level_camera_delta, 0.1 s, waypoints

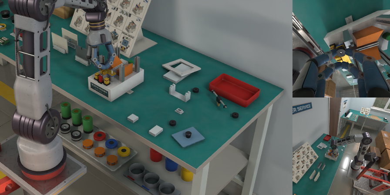R -147 981 1533, 13 97 -23, 88 -1 47, 18, tips 18 -17 146, 18 17 146, -18 5 142, -18 -5 142. Base. Camera 1100, 1 59 80, 100 -2 0

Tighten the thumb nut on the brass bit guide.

R499500499500512500486t500522489i500468483m500481489r500519488 B500500500
